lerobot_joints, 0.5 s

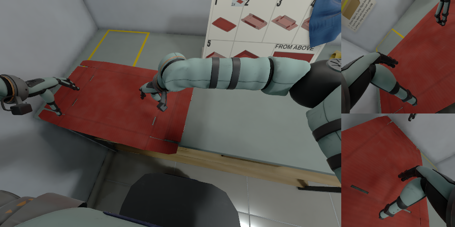R joints 97 23 -78 95 84 -61 44, 444 158 821, -2 -2 -100, 32 95 -2, 81, tips 13 -11 103, 18 89 104, 3 89 105. L joints -38 75 57 139 96 -76 53, 356 410 900, -1 0 -100, -100 0 1, 81, tips 13 10 103, 18 -89 104, 3 -89 105. Torso joints 148. Base. Head 12 48. Camera 197 18 1237, 44 14 -89, 20 -98 -5
{"right_j1.pos": 96.6, "right_j2.pos": 22.8, "right_j3.pos": -77.9, "right_j4.pos": 95.4, "right_j5.pos": 84.1, "right_j6.pos": -60.8, "right_j7.pos": 43.5, "right_grip.pos": 100, "right_thumb_x.pos": 12.7, "right_thumb_y.pos": -10.5, "right_thumb_z.pos": 103.1, "right_index_x.pos": 17.8, "right_index_y.pos": 89.1, "right_index_z.pos": 104.2, "right_middle_x.pos": 3.4, "right_middle_y.pos": 89.5, "right_middle_z.pos": 105.0, "left_j1.pos": -38.1, "left_j2.pos": 75.0, "left_j3.pos": 57.2, "left_j4.pos": 139.2, "left_j5.pos": 96.1, "left_j6.pos": -76.4, "left_j7.pos": 52.7, "left_grip.pos": 100, "left_thumb_x.pos": 12.7, "left_thumb_y.pos": 10.3, "left_thumb_z.pos": 103.3, "left_index_x.pos": 17.8, "left_index_y.pos": -89.0, "left_index_z.pos": 104.3, "left_middle_x.pos": 3.4, "left_middle_y.pos": -89.5, "left_middle_z.pos": 105.3, "t1.pos": 147.8, "forward.pos": 0.0, "left.pos": 0.0, "turn_left.pos": 0.0, "pan.pos": 11.9, "tilt.pos": 48.0}

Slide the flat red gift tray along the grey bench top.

{"right_j1.pos": 98.2, "right_j2.pos": 7.7, "right_j3.pos": -76.9, "right_j4.pos": 75.4, "right_j5.pos": 87.1, "right_j6.pos": -58.6, "right_j7.pos": 33.1, "right_grip.pos": 100, "right_thumb_x.pos": 12.8, "right_thumb_y.pos": -10.3, "right_thumb_z.pos": 102.8, "right_index_x.pos": 17.8, "right_index_y.pos": 89.0, "right_index_z.pos": 104.3, "right_middle_x.pos": 3.2, "right_middle_y.pos": 89.5, "right_middle_z.pos": 105.2, "left_j1.pos": -38.1, "left_j2.pos": 75.1, "left_j3.pos": 57.2, "left_j4.pos": 139.3, "left_j5.pos": 96.1, "left_j6.pos": -76.4, "left_j7.pos": 52.9, "left_grip.pos": 100, "left_thumb_x.pos": 12.7, "left_thumb_y.pos": 10.2, "left_thumb_z.pos": 103.3, "left_index_x.pos": 17.8, "left_index_y.pos": -89.0, "left_index_z.pos": 104.3, "left_middle_x.pos": 3.4, "left_middle_y.pos": -89.4, "left_middle_z.pos": 105.3, "t1.pos": 147.8, "forward.pos": 0.0, "left.pos": 0.0, "turn_left.pos": 0.0, "pan.pos": 11.7, "tilt.pos": 48.0}
